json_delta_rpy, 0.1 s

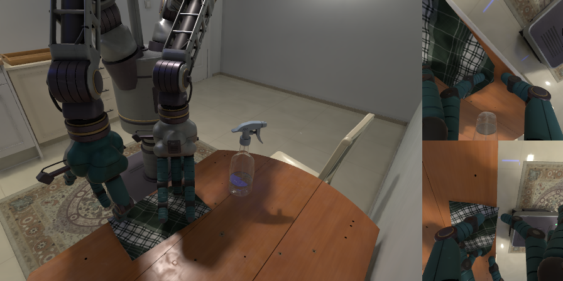R 615 -556 851, -1 0 -100, -100 -2 1, 44, tips 0 -37 232, 37 164 206, 0 35 234, -37 164 206. L 643 -341 820, 0 0 -100, -73 68 0, 44, tips 0 38 232, 37 -161 210, 0 -35 234, -37 -162 208. Camera 1115 -720 1354, -56 64 -53, 74 67 2

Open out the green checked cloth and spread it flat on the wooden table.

{"right": {"position": {"x": 5.4, "y": -1.9, "z": 1.3}}, "left": {"position": {"x": 2.3, "y": 0.2, "z": 5.5}, "rotation": {"roll": 0.1, "pitch": 0.1, "yaw": -4.5}, "grip": 0.23}}
